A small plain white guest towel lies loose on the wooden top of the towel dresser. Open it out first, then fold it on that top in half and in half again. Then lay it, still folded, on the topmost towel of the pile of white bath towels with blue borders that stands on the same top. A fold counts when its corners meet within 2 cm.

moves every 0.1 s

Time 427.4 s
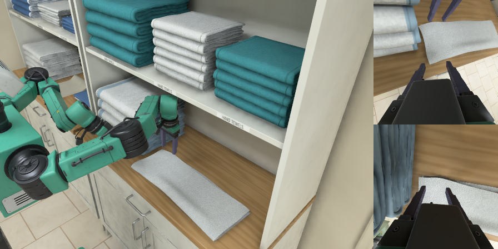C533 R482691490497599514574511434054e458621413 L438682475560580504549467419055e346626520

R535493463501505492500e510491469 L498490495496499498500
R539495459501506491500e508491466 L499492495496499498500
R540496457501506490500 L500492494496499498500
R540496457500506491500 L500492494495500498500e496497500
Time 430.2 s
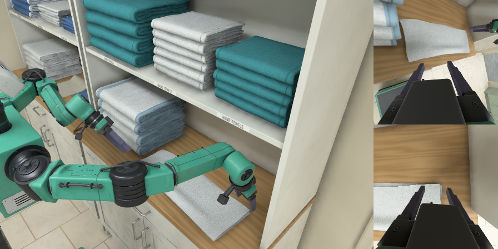C533 R549690419524592531559512420057e464627376 L442672465567572483547441434061e343628520

hold
R495509498500499501500
R492519496499498502500
R492521495499498502500
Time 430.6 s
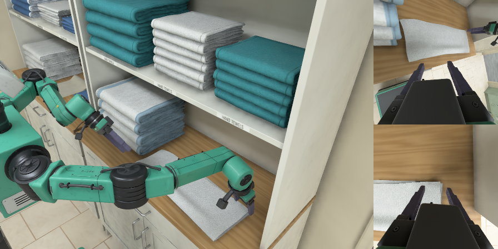C533 R547695418521593531560512421057e464629376 L442672465567572483547441434061e343628520

R493518496499498502500
R495515498
R496512500500499500487
R495506501501500501500
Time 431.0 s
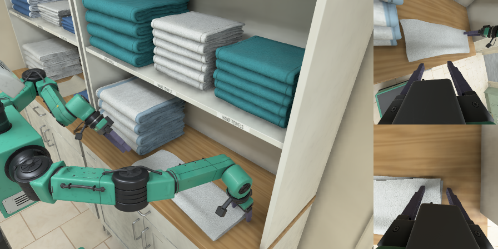C533 R546702417520593531561513422049e464631377 L443672465567572483547441434061e343628520

R495501503502500502476
R495500504503500502500
R495500505504500503490 L499500500
R494500505504500503490
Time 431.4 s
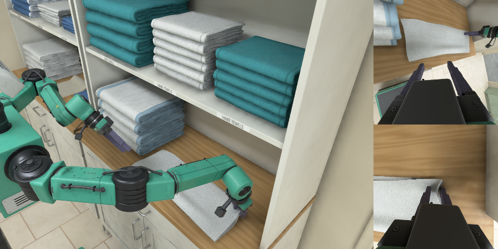C533 R544702419516592535560519423024e464632377 L442672464567572483547441434061e343628520

R494500506503500503490
R494499506501499501490
R494499506498499499493
R494498506494500496493e497490492
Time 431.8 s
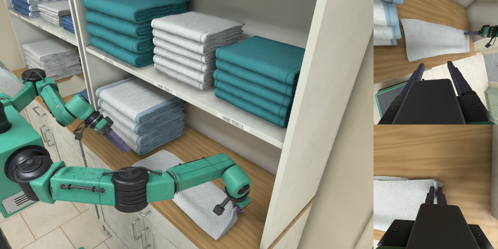C533 R543701421516592535561519423007e464632376 L442672464567572483547441434061e343628520

R494498505491500493500
R495499503491500493500
R497499501493500494495
R499499501496500496500
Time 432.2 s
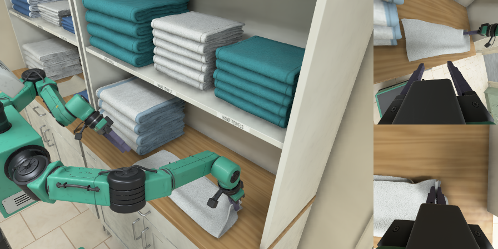C533 R542701422524594525562505421004e463628372 L442672465567572483547441434061e343628520

hold
R499501499499500500500
hold
hold
R502500496
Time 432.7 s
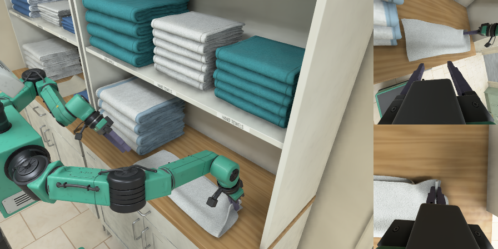C533 R541701422524594524562504421004e463628372 L442672465567572483547441434061e343628520

R504500493
R505500491
R505499491
R505497493
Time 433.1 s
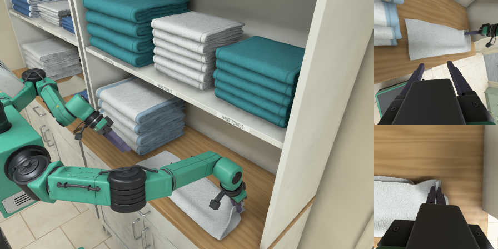C533 R544700419524594524562504421004e463628373 L442672465567572483547441434061e343628520

R503494495
R501489497
R500487498
R499490500
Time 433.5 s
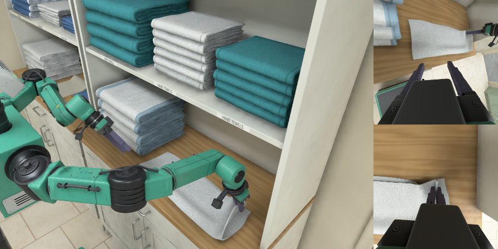C533 R545697418524594524562504421003e463628373 L443672464567572483547441434061e343628520

hold
hold
hold
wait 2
R497503501
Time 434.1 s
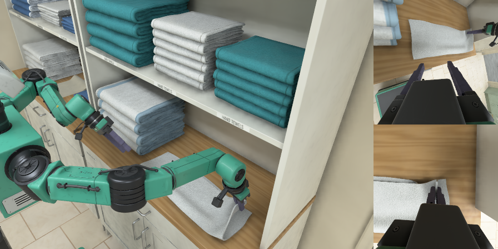C533 R545696418524594524562504421003e463627373 L442672464567572483547441434061e343628520

R496507502500500499510
R497508502500500499509
R498506502500500500524
R500502498
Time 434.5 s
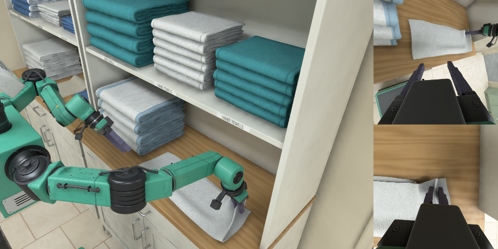C533 R544700419525594524562504421024e463628373 L442672464567572483547441434061e343628520

R503498495500500500536
R505496492
R505494491500500500514
R503490492
